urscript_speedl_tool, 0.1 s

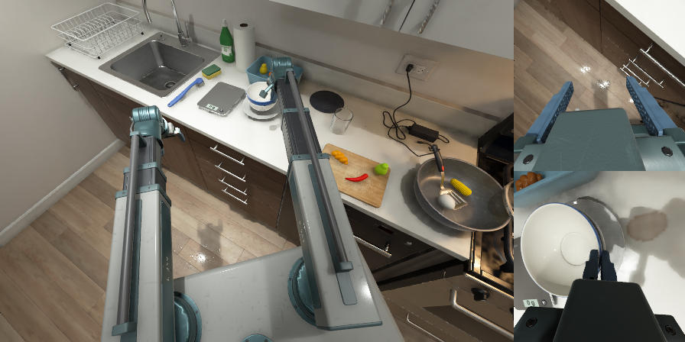R 75 667 830, -4 91 41, 64 34 -69, 4. L -336 664 579, -10 90 42, 97 0 24, 80. Camera 760, 0 83 55, 100 0 0

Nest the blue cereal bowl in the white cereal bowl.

speedl(in_tool([0.001, -0.001, 0.000, -0.09, -0.05, 0.00]), a=5) # right
rq_move(141) # right
speedl(in_tool([0.000, 0.000, 0.000, 0.00, 0.00, 0.00]), a=5) # left
rq_move(0) # left
